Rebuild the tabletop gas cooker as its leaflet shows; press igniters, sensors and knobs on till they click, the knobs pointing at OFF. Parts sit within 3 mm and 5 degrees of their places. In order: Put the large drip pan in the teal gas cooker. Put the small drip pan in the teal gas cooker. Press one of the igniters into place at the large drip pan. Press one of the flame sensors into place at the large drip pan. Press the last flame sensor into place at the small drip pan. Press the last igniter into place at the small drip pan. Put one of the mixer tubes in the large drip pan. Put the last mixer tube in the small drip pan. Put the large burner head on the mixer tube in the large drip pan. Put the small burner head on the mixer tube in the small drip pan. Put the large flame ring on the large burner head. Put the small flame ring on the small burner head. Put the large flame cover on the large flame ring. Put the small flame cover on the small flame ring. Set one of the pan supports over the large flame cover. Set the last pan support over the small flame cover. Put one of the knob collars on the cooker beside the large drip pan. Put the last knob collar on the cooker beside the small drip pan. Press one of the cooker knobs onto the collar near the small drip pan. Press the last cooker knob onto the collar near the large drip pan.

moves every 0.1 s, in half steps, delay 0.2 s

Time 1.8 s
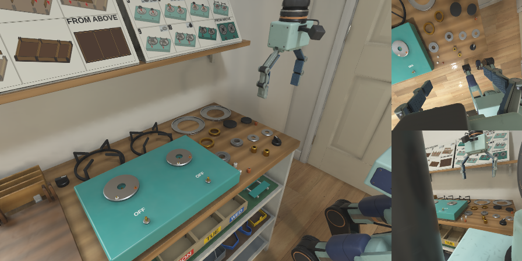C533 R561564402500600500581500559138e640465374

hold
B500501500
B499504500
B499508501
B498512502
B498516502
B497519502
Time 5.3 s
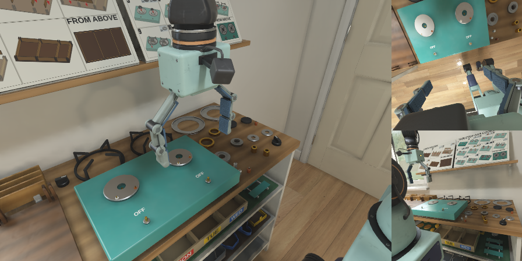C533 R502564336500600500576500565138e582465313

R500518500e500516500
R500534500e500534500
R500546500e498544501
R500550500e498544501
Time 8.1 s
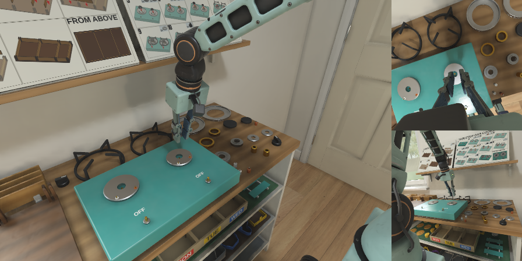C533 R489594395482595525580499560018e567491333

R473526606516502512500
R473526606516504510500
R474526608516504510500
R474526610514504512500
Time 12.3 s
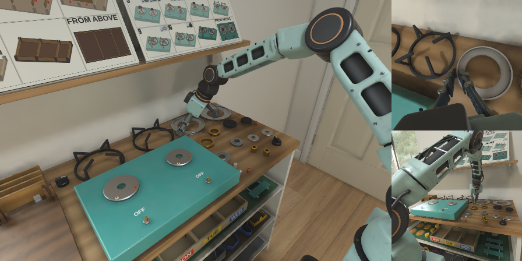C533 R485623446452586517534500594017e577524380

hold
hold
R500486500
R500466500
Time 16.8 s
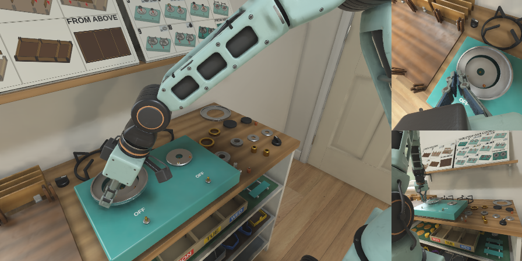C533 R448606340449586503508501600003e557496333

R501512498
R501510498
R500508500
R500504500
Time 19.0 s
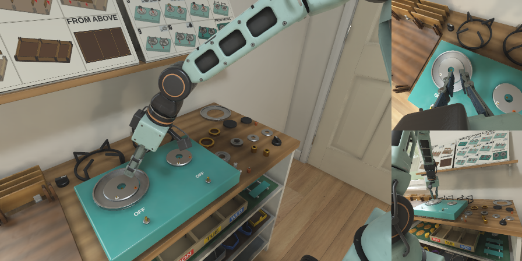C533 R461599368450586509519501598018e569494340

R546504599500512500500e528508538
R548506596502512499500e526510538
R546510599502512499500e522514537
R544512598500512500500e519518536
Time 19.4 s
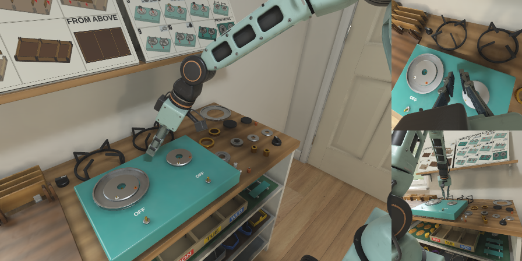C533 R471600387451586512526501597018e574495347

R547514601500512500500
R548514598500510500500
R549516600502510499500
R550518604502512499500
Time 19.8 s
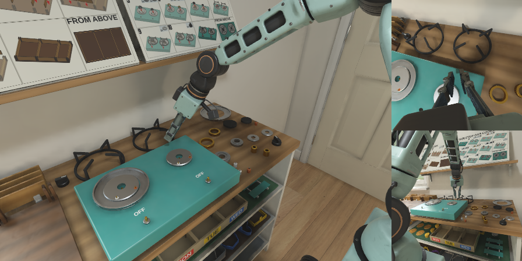C533 R482603412452586516535502594018e580500358

R547518603500512500500
R546520599500512500500
R548522598502512499500
R550522596502512499500
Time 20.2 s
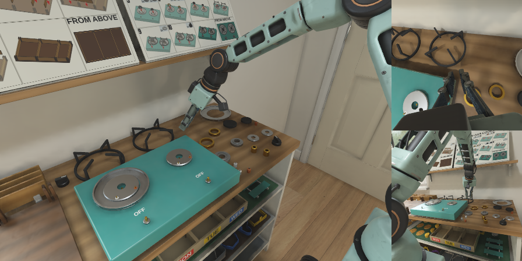C533 R493607434454587520543502590018e583507368

R548518598502512499500
R548518598502512499500
R546520599502512499500
R543522594501510502500
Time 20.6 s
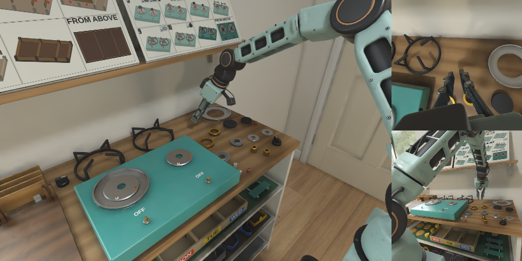C533 R502611453456587524549501587018e585514374

R536522579501510502500
R529520562502508499500
R515514535
R505512515502502499500
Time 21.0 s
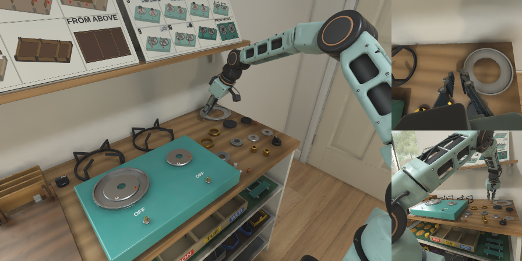C533 R511616472458587527556502583018e586525383

R501506504
hold
hold
hold
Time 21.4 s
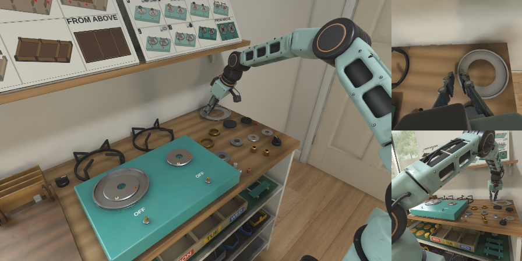C533 R512618476459587528556501583018e585529385

hold
R502512499
R504522499
R502526499
R500520500
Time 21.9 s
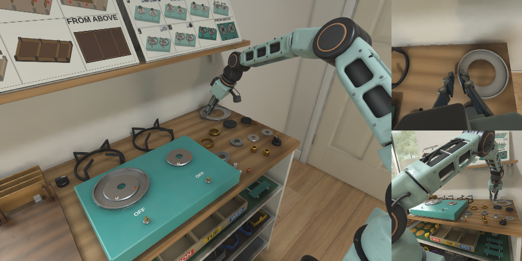C533 R512619475459587528557500582018e585529385

R499510498
R499504498500500500482
R500506500
R500508500
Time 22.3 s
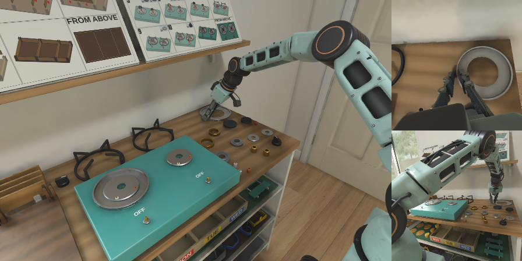C533 R513623475458586528557500582018e585531386

hold
hold
hold
R500486500
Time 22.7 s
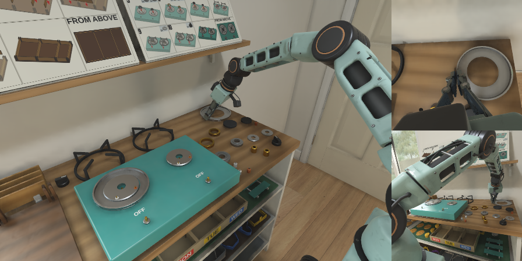C533 R513623475458586528557500582003e585531386

R499464496
R493444485
R490444474
R492464479
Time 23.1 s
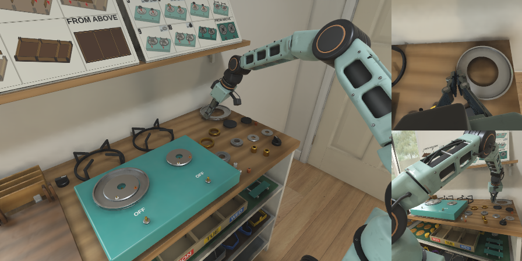C533 R513618475458587528557501582003e586527384

hold
hold
hold
R496496487
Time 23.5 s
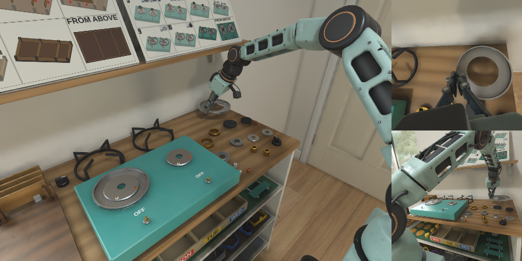C533 R511612471459587528557500582003e586523382

R491494469500496500500
R485490444502492499500
R479488423500490500500
R473486404500490500500
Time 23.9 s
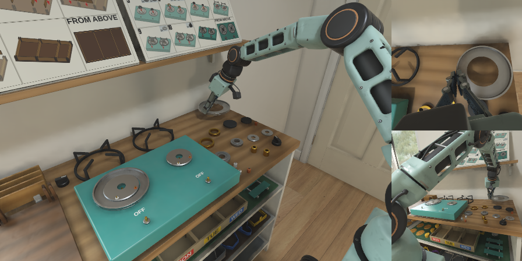C533 R510611468458587527556501583003e586521380

R473488397499488498500
R472488398498488499500
R470486398498488501500
R470488400498488501500e507464460
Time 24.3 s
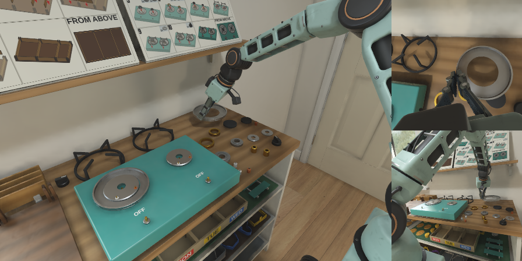C533 R505609449456586525549500587003e587510371

R472488400499488498500e505468461
R472486400499488498500e500468458
R469484397498486501500e496468453
R471486396498486501500e494470454
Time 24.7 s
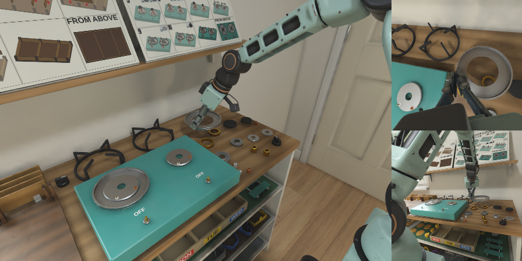C533 R499606426454586521542500591003e588501361

R471490396498488501500e493472456
R472492398500488500500e492476459
R472494398499488498500
R470496400500488500500
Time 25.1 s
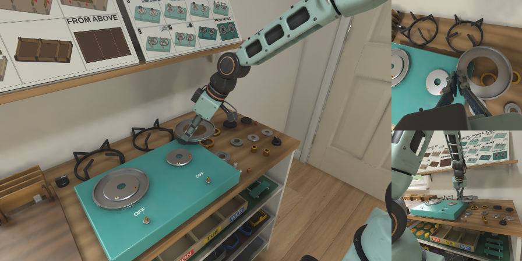C533 R491603400452586516532501595003e586493349

R471500404500488500500
R475502416498490501500
R480504435498492501500
R490506466
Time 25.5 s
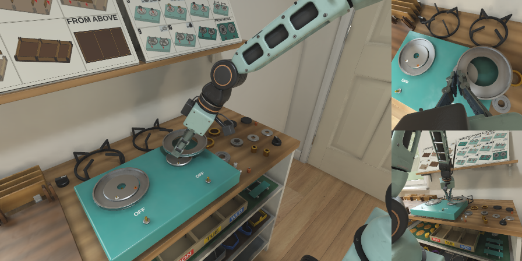C533 R486603381451586512524500597003e584490342

R495506485
R501504496
hold
hold
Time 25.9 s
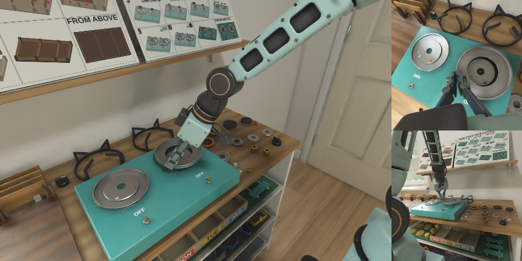C533 R483604372450586510521501598003e583489339

hold
hold
R500510500502500499500
R498520501
R498520501
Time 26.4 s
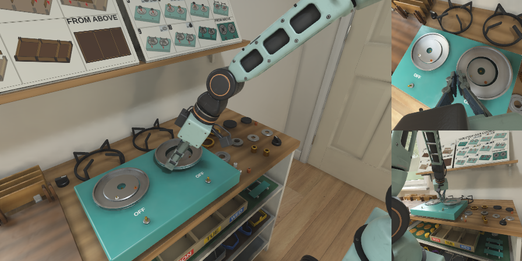C533 R483604372450586510521501598003e583489339

R501514502
R500512500
R500512500
hold
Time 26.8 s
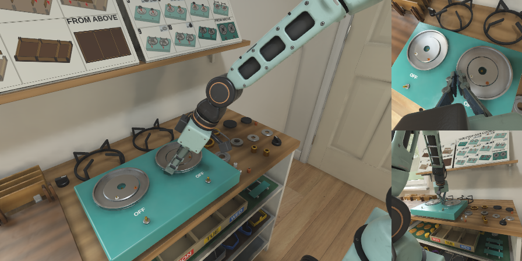C533 R483609372451586510521500598003e580490341

hold
hold
R502504499499500498514
R502504499499500498508
hold
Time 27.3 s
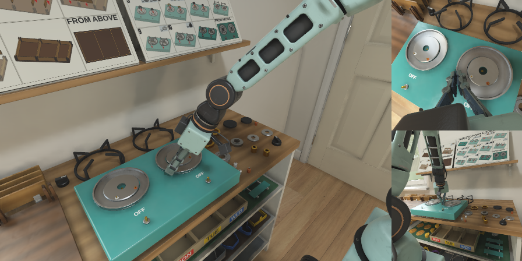C533 R483609372451586510521500598003e580491341

R502504499500500500500
hold
hold
R502488501
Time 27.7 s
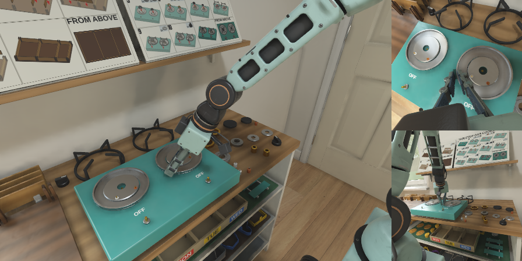C533 R483609372450586510521500598013e580491341

R507472504499502496500
R522464512496510493500
R541468519493516490512
R561476528491522484500
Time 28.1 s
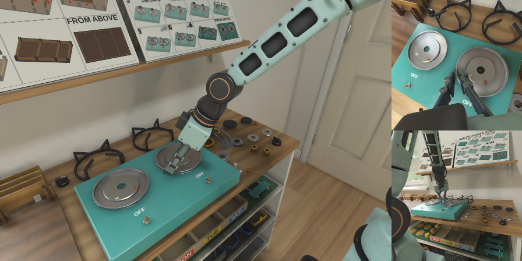C533 R486604373453588511524501597014e582489338

R575484534488526481500
R575492536488528481500
R579498539487528479500
R577506533487528479500
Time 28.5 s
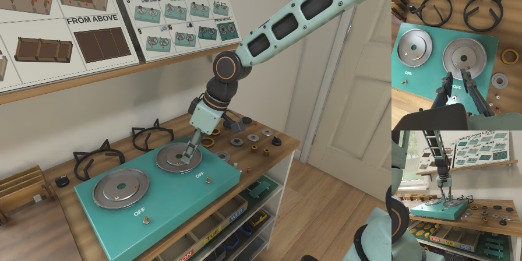C533 R499600379465593511540504592026e585487333

R577512535487528479500
R579518533489528478500
R577524535489528478500
R572530533489526478500
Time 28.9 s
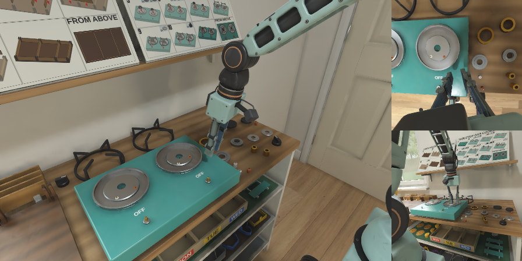C533 R516602387482598507559505581026e586487333

R566536532490524480500
R549544523492518486500
R531546512495512491500
R514540504e498514528
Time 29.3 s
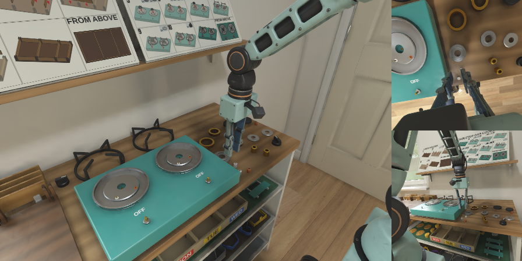C533 R531609394497600501574501568026e585489340

R504532501
R502518499
hold
hold
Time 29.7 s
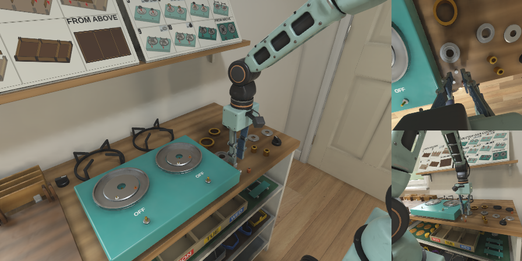C533 R534617395500600500576500565026e584493347

hold
hold
R498512501
R498526501
R498528501
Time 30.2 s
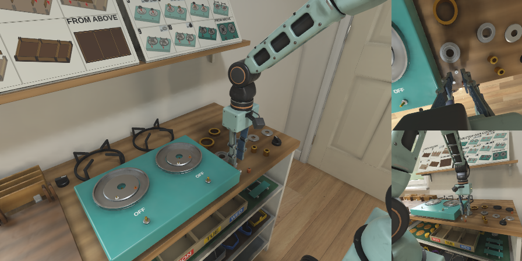C533 R534617394500600500576500565026e584493347

R500520500
R500512500
R500506500500502500474
R500502500
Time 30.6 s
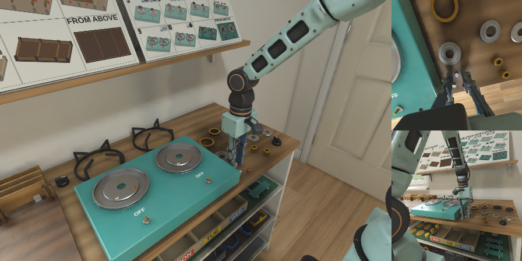C533 R533623394500600500576500565026e582494350

R500502500500500500500
hold
hold
hold
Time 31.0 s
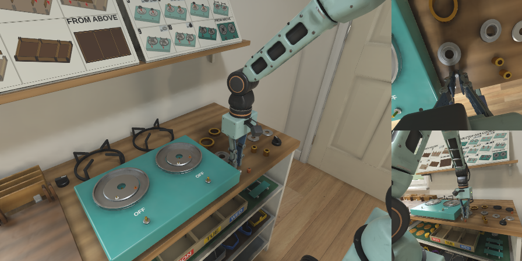C533 R533623395500600500576500564011e582495350

hold
R500482500
R498460499
R487446491
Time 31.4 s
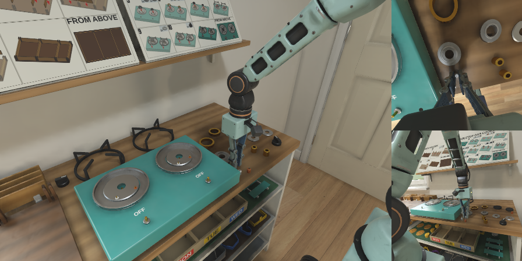C533 R533623395500600500576500565010e582495350

R477446486
R482466489
hold
R501500502
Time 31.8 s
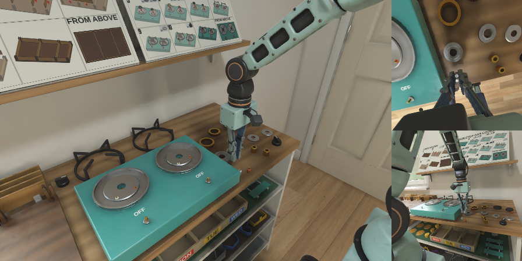C533 R531613393500600500576500565010e583491344

hold
R498498499
R488486493
R473472485
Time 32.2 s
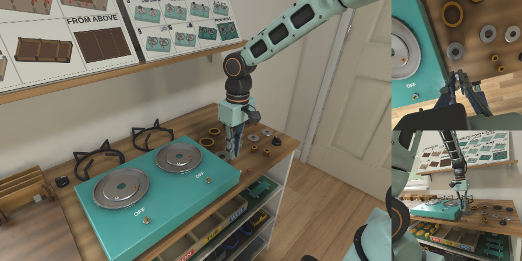C533 R530612392500600500576500565010e583491344

R450466471
R429468459
R414474451
R409482448
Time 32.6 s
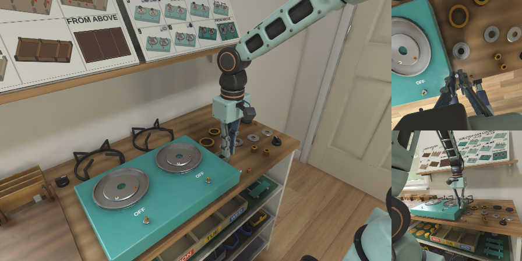C533 R522606388500600500576500565010e580490341

R409490448
R407494448
R405496449
R405498449e450524513
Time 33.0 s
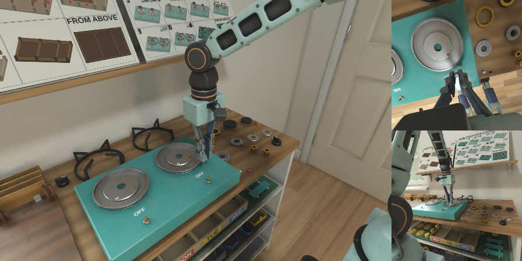C533 R505602378500600500576500565010e573492341

R406502451e445530512
R404506451e438534508
R402506450
R403504448
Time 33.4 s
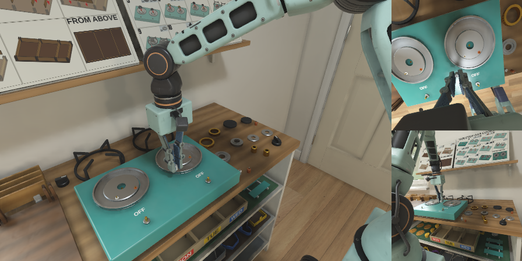C533 R481602365501600500576500565010e557500344

R405506449
R412508449
R427508457
R445506470
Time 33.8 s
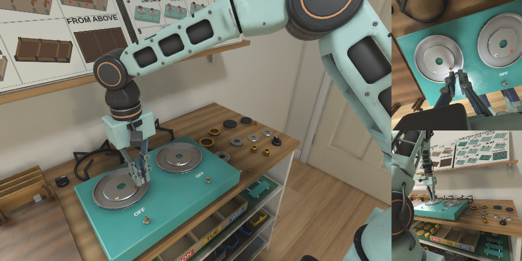C533 R463603355501600500576500565010e545507343

R468504483
R487504491
hold
hold
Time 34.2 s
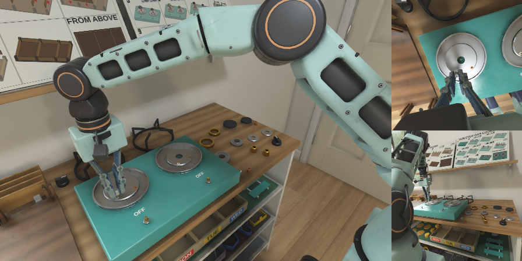C533 R450604348500600500576500565010e535515340

hold
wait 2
R500504500501500502500
R500510500
R500512500
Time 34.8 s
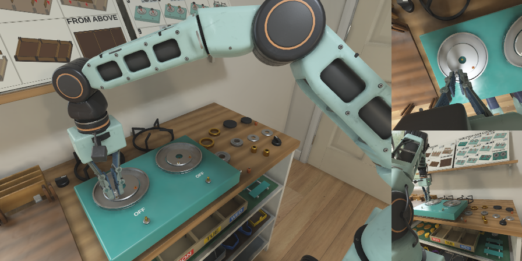C533 R450604348500600500576500565010e535515340

R500514500
R500516500
R500514500
R499510498
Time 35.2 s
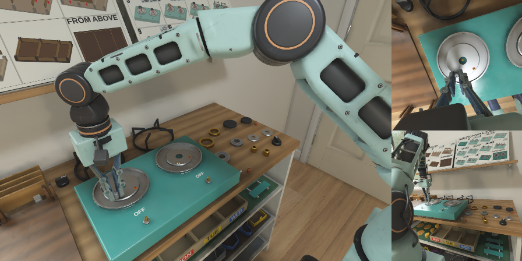C533 R450607348499600500576501565010e535515340

hold
R500506500
R500502500
R500500500
hold
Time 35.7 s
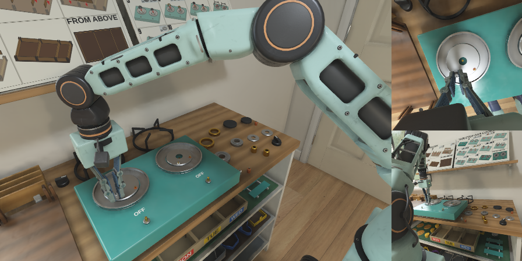C533 R450608348499600500576501565010e535515340

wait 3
R499500498500500500514
R500500500500500500511
hold
R500500500
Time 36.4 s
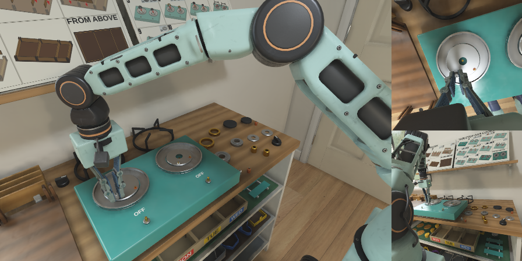C533 R450608348499600501576500565012e535515340

hold
hold
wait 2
R500482500
R504462501
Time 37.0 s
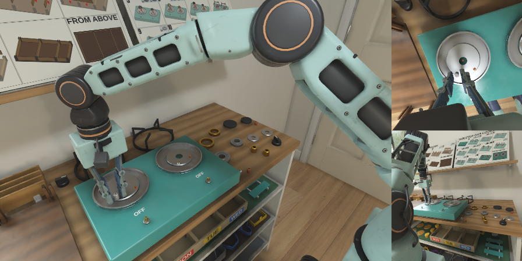C533 R450608348499600500576500565022e535515340

R516456504500498500500
R531464512500494500500
R553474524500490500500e551464516
R577478535500488500504
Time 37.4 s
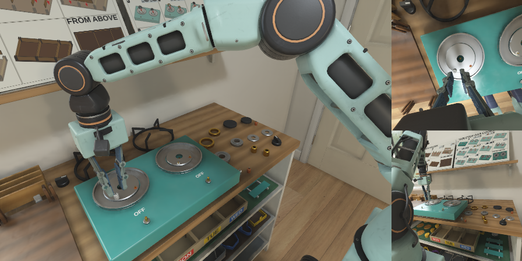C533 R453600349499600501575500566022e539511339

R594486541498486499500
R598494542498484499500
R599502545499484498500
R602506547499484498500
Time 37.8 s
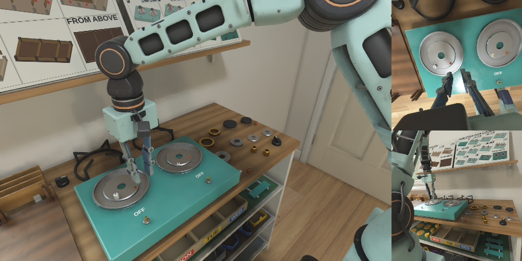C533 R470596356498600500569501573026e551503342

R601508543499484498500
R603510544499484498500
R602514542499484498500
R602516542501484498500
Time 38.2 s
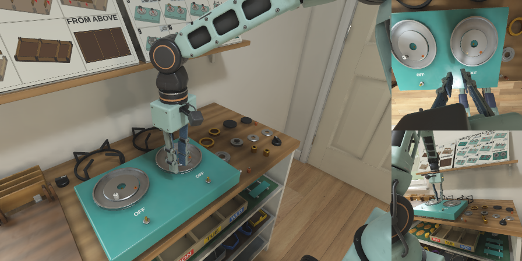C533 R494598367498600500558501582026e571492340

R601518543501484498500
R602520547499484498500
R599522545500484500500
R601524543500484500500
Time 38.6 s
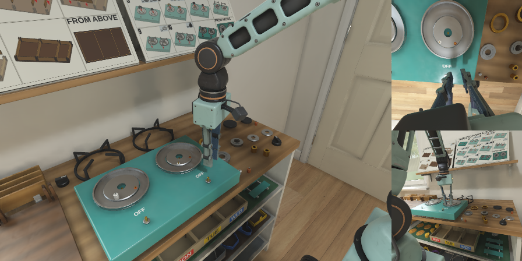C533 R514602375499600500548501587026e580489337

R597528538499484498500e534496500
R588534536501486498500e529500508
R564538527501490498500
R541540517499494498500
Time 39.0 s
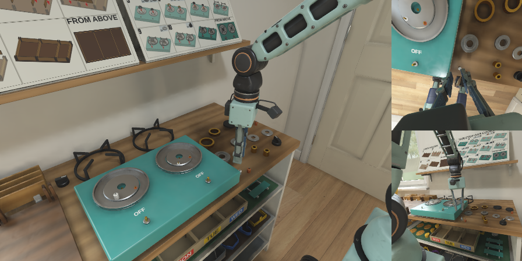C533 R536608385498600499538501593026e588487335

R517538509
R505530503
R499516498502500499500
hold
